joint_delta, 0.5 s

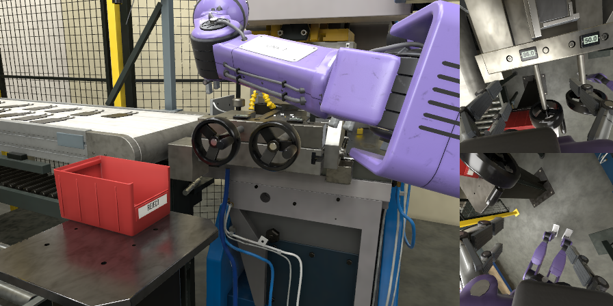R joints 92 60 -35 128 -77 90 -90, 422 3 1089, -5 43 -90, -2 -90 -43, 128. L joints 118 56 -54 57 87 -104 -12, 748 194 1176, 14 -13 -98, -66 -75 0, 128. Torso joints 420. Camera -241 549 1263, 92 -31 -25, -32 -95 1

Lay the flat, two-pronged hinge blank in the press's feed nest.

done
